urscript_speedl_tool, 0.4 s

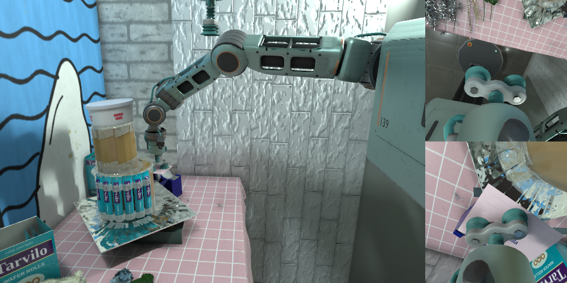R -183 377 958, 0 100 0, -83 0 -56, 0. L -3 -28 599, 0 100 0, 10 0 100, 40. Camera 514, 0 28 96, 100 0 0

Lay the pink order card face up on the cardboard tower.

speedl(in_tool([0.018, 0.033, 0.098, -0.01, -0.01, -0.18]), a=5) # right
rq_move(255) # right
speedl(in_tool([0.000, 0.000, 0.000, 0.00, 0.00, 0.00]), a=5) # left
rq_move(0) # left
